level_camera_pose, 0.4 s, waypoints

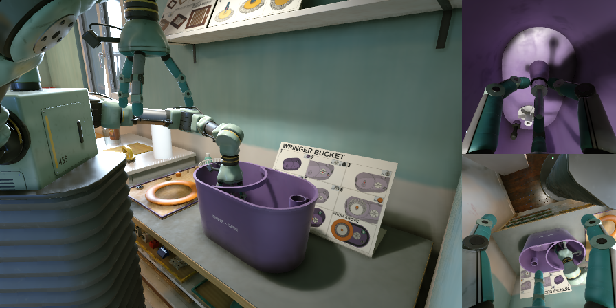R -162 53 523, 0 100 0, -2 0 100, 142, tips 0 -82 147, 71 41 147, -71 41 147. L -6 434 816, 0 100 0, 8 0 100, 34, tips 0 25 146, 22 -13 147, -22 -12 147. Base. Camera 1332, 0 29 96, 100 1 0
R459513381500600500498500600142t500500500i500500500m500500500 L499608454500600500508500600034t500500500i500500500m500500500 B500500500

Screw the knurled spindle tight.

L499608454500600500508500600008t500488497i486508495m514508495
